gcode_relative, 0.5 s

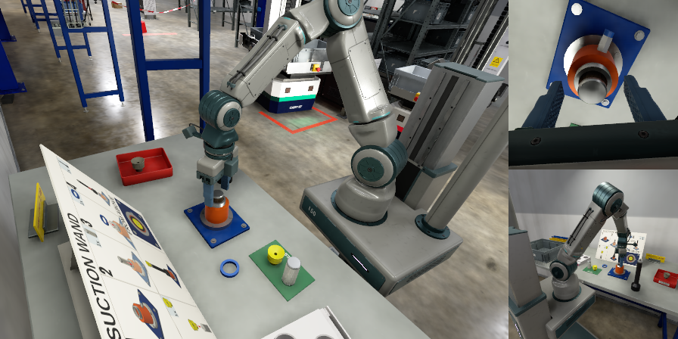R 458 -134 101, 0 1 -100, -81 -58 -1, 66. Base. Camera 674 352 569, -44 -68 -59, -87 47 11

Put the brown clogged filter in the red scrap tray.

G91 G1 X0.2 Y-0.2 Z-1.1 A0.0 B0.0 C0.0 S30.0
